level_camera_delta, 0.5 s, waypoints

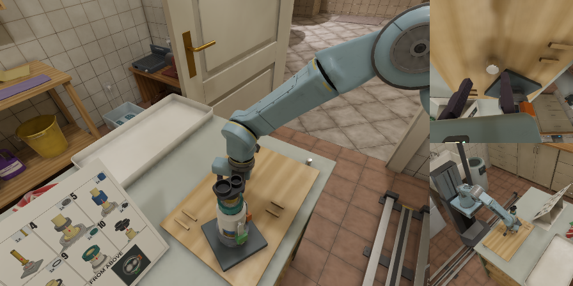R 25 535 382, -5 99 -13, 95 1 -31, 53. Camera 603, -6 68 73, 100 9 0

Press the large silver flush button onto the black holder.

R495529500500499499481
